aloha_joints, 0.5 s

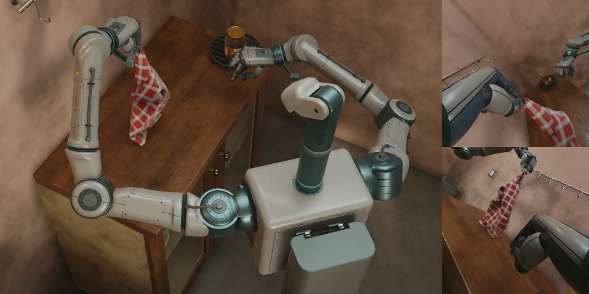R joints 65 40 122 87 -39 -59 -41, 584 13 1020, 10 59 -80, 14 79 60, 0, tips 22 45 80, 18 50 119, 6 37 88, -8 32 78, -20 32 71. L joints 104 74 122 92 -41 -92 16, 521 300 1276, 31 -23 -92, -73 57 -38, 0, tips 15 -41 123, 17 -54 121, 7 -33 71, -8 -29 64, -17 -31 56. Torso joints 777. Camera -656 421 2358, 59 -18 -79, -27 -96 1
[1.821, 1.290, 2.125, 1.604, -0.723, -1.602, 0.278, 0.00, 0.015, -0.041, 0.123, 0.017, -0.054, 0.121, 0.007, -0.033, 0.071, -0.008, -0.029, 0.064, -0.017, -0.031, 0.056, 1.134, 0.695, 2.124, 1.513, -0.683, -1.024, -0.712, 0.00, 0.022, 0.045, 0.080, 0.018, 0.050, 0.119, 0.006, 0.037, 0.088, -0.008, 0.032, 0.078, -0.020, 0.032, 0.071, 0.777]

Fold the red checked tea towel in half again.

[1.896, 1.249, 2.127, 1.570, -0.710, -1.642, 0.333, 0.00, 0.018, -0.066, 0.110, 0.021, -0.034, 0.112, 0.007, -0.032, 0.070, -0.008, -0.029, 0.064, -0.016, -0.031, 0.058, 1.126, 0.658, 2.140, 1.464, -0.605, -1.105, -0.763, 0.00, 0.022, 0.046, 0.080, 0.018, 0.050, 0.120, 0.006, 0.036, 0.087, -0.008, 0.032, 0.078, -0.020, 0.032, 0.071, 0.777]
